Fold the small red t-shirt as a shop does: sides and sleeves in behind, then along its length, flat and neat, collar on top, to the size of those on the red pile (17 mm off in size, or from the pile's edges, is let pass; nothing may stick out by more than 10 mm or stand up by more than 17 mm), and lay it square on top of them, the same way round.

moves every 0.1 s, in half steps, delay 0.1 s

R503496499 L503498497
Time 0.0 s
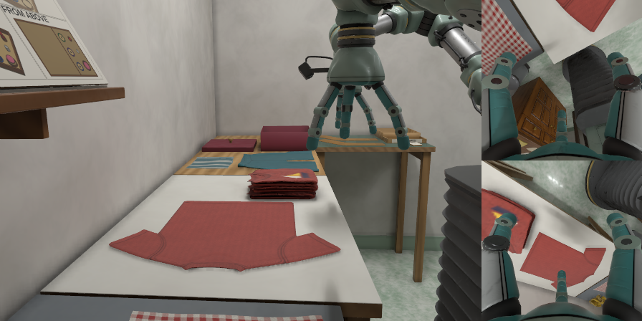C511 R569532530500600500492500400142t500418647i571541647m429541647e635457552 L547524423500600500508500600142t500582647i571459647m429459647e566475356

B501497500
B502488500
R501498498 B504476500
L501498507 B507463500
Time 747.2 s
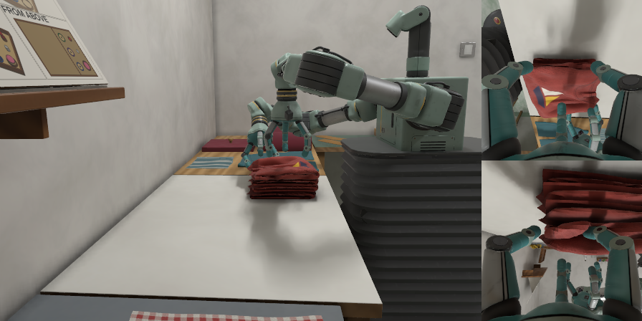C511 R516566589498567426585462463071t500457647i537523647m462522647e566546679 L533551552500600500411500454099t500558646i550471647m450471646e545496483

R503478508t500501500i500498500m501499500
R510478517t500507498i492494498m509495498
R515478526t500516496i480488494m519489494
R523480532t500523493i471483489m528484489
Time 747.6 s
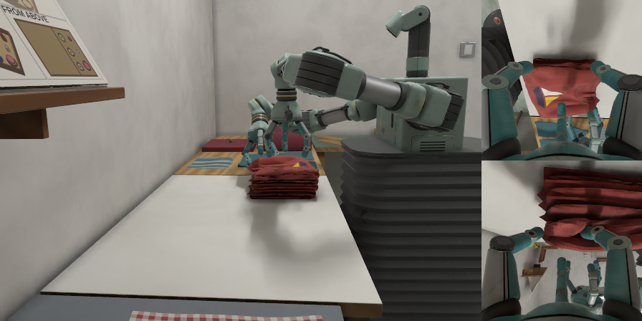C511 R516564590497567426585463463059t500462646i533519646m468518646e567544681 L533551552500600500411500454099t500558646i550471647m450471646e545496483

R528480535t500517496i480489493m519489493
R531482534t500489504i513507505m487507505
R533484528502500501500t500482505i521512508m479512508
R527488519504498500500t500484504
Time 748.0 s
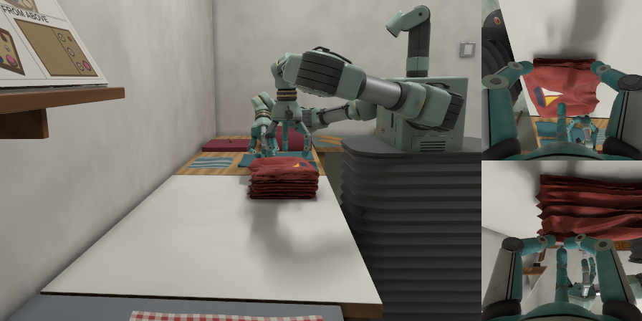C511 R520561596497567426585463463031t500473645i519511643m481511643e571542686 L533551552500600500411500454099t500558646i550471647m450471646e545496483

hold
hold
hold
R502496505503502497500t500498500i502501500m498501500 L499496502t500497500i498501500m502501500
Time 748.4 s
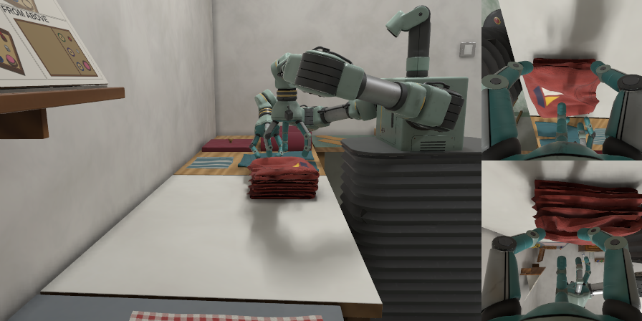C511 R522560598497568427586464463059t500462647i532518646m468519646e572541687 L533551552500600500411500454099t500558646i550471647m450471646e545496483

R503492512506506496500t500497500i503502500m497502500 L497496507t500489500i491505500m509505500
R504490519510510493500t500497500i503502500 L494494513t500488500i490506500m511506500
R506488525510512491500 L493492516500498500500t500491500i490506500m511506500
R507488527513512490500 L491492520t500492500i490506500m510506500
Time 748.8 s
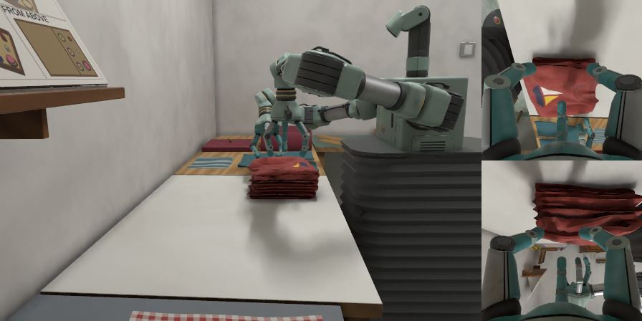C511 R523560600497571429584463459064t500460647i535520646m465520646e573539689 L532551554500600500411500454080t500548647i542476647m458476646e544495485

R506486531514514489500 L490492522t500489500i490506500m510506500
R508486532516516488500 L491494525500498500500t500489500i490506500m510506500
R507486534517516486500 L490496526t500488500i489506500m510506500
R508486532518518484500 L490496528500498500500t500488500i489506500m510506500
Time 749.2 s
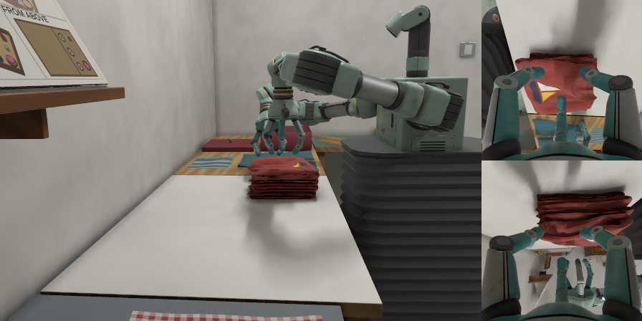C511 R523558604496575434579462452065t500459647i535520646m465520646e573535690 L531550557500600500412500453058t500537647i532482647m468482646e543495487

R508486532518518484500 L489498530t500494499i493504498m507504498
R507486529521520483500 L488498532500498500500t500498500i498501500m502501500
R505488528521522483500 L487498534500496500500t500496499i495503499m504503499
R506490525523524484500 L488498536t500488496i486508494m513508495
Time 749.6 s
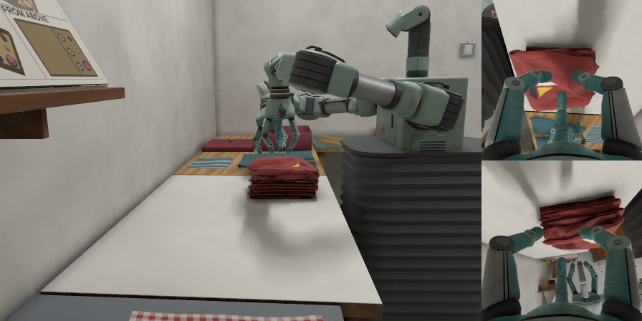C511 R524557610497582443569461439065t500459647i535520646m465520646e574527692 L529550562500600500412500452038t500528646i523487646m477487646e542494494

R507492523520526485500 L488498536t500498500i498501500m502501500
R508494521521528487500 L487500538500496500500t500493497i491505496m510505496
R508494521519530487500 L487500538t500505502i507496503m494496503
R507494518521530487500 L487502538t500504502
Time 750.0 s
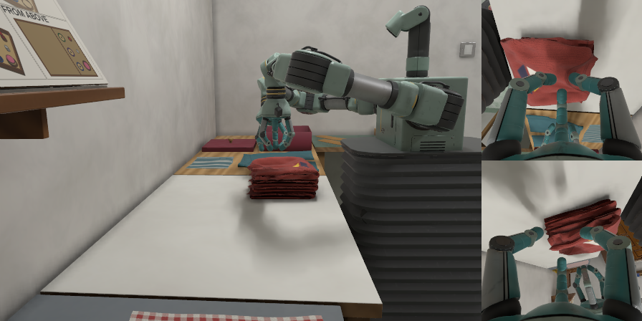C511 R525556614496588453557463426065t500459647i535520646m465520646e573522692 L526550568501600500413500451020t500520644i514492643m485492643e540494500

R508494517519530487500 L489500539501496503500i507496503
R507494514521530487500 L490502537
R506494511519530487500 L490500537
R505494509519528487500 L489502535500498500500
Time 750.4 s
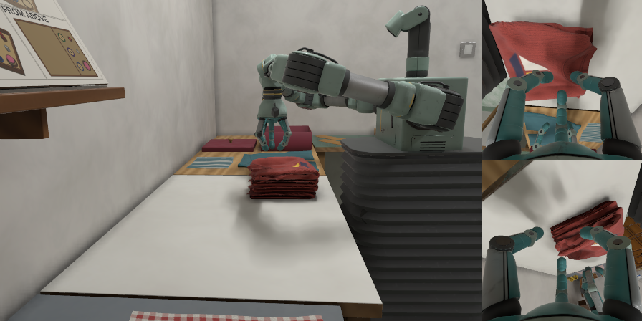C511 R526556618496593463541468415065t500459647i535520646m465520646e573516691 L524551574500600500414500449033t500525647i521488646m479488646e539495506

R506496507519528487500 L489502535500498500500
R506496507518528488500 L488506532500496500500
R505496504516528489500 L491508531
R505496502514528493500 L492510527502496501500
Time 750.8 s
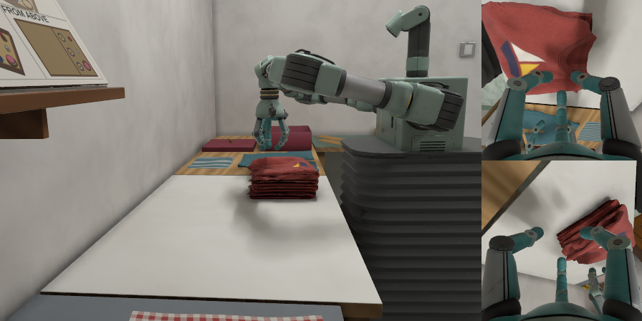C511 R526556619497596471528473408065t500459647i535520646m465520646e571512690 L523552579500600500414500448033t500525647i521488646m479488646e539495511

R505498502512526492500 L493512525
R505500502511526494500 L494514524
R504500502511524494500 L493514521500498500500
R504500500511522496500 L496514520
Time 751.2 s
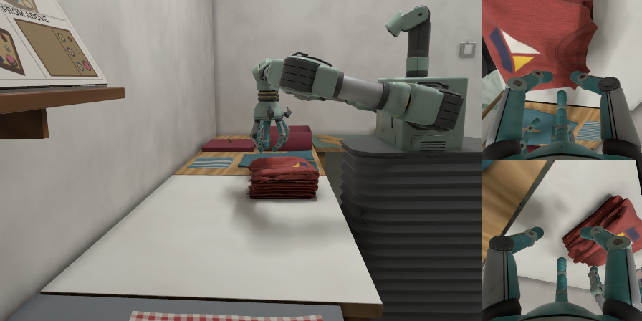C511 R527556620498598478513479403065t500459647i535520646m465520646e570509688 L521554583500600500415500447033t500525647i521488646m479488646e538497515

R503498497511520496500 L494512517499498502500
R503498497509518495500 L495510515
R503498497508514497500 L496510514502498501500
R503500499505510498500
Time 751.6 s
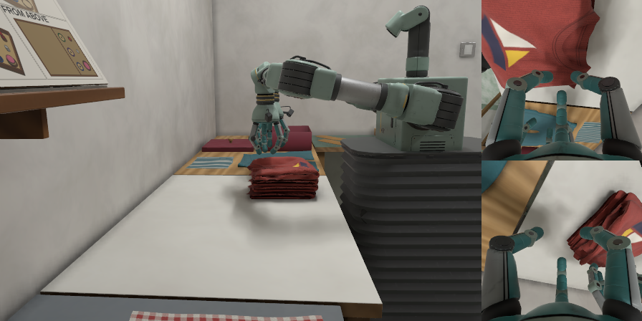C511 R527556620498599485500485401065t500459647i535520646m465520646e569505686 L520556587500600499416500446033t500525647i521488646m479488646e538499519

hold
hold
hold
R503496497
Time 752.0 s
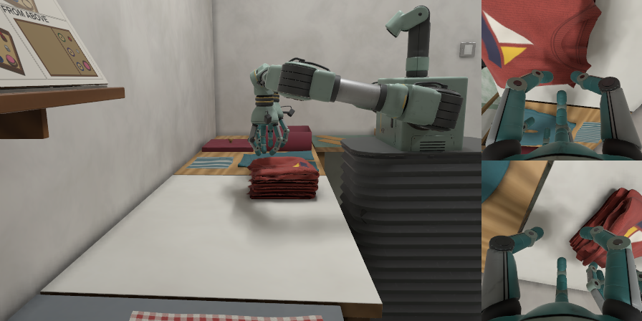C511 R527556621498599486497486401065t500459647i535520646m465520646e569505686 L519557588500600500416500445033t500525647i521488646m479488646e538500520

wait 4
L502498496
hold
hold
L503500499
L504504502499498502500
L503508503
L502512505
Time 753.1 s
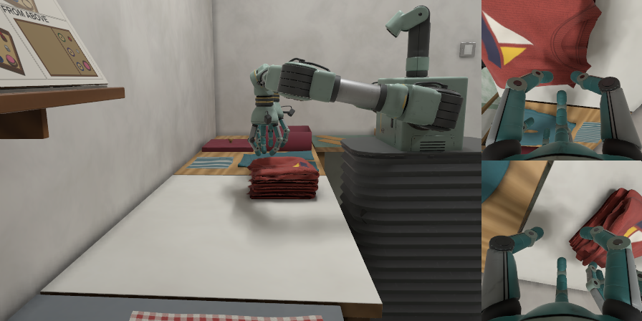C511 R527556621498599486497486401065t500459647i535520646m465520646e569505686 L519558588500600500416500445033t500525647i521488646m479488646e538500520

L502514505
L503518503
L502518501
L502520501
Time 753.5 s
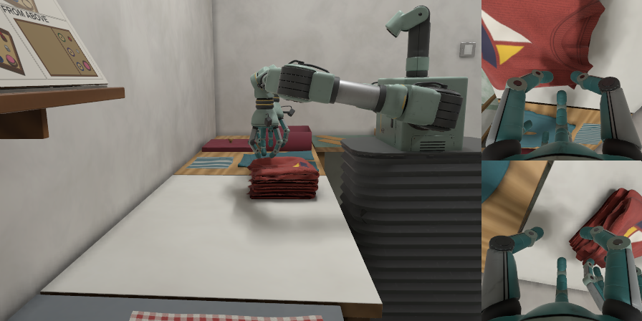C511 R527556621498599486497486401065t500459647i535520646m465520646e569505686 L519560589500600500417500445033t500525647i521488646m479488646e538501521

L501518498
L503518497
L502514496
L502512495500500500500
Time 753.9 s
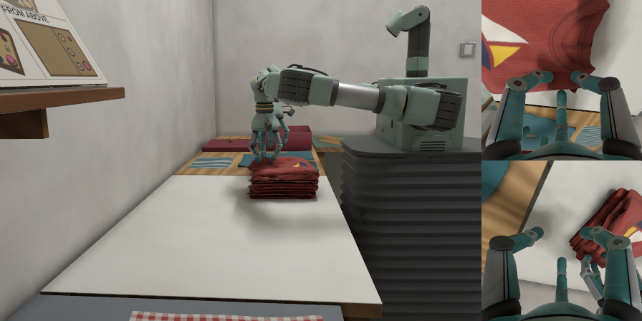C511 R527556621498599486497486401065t500459647i535520646m465520646e569505686 L519564589500600500417499445033t500525647i521488646m479488646e537504521

hold
hold
hold
hold
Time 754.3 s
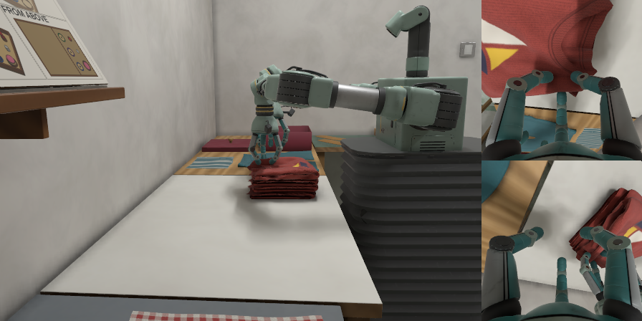C511 R527556621498599486497486401065t500459647i535520646m465520646e569505686 L519565589500600500417499445033t500525647i521488646m479488646e537505521

L503498499t500496500i497502500m503502500
L502500501501502498500t500495500
L501500503t500495500i496502500m504502500
L501498503t500495500i496502500m504502500
L503498503t500495500i496502500m504502500
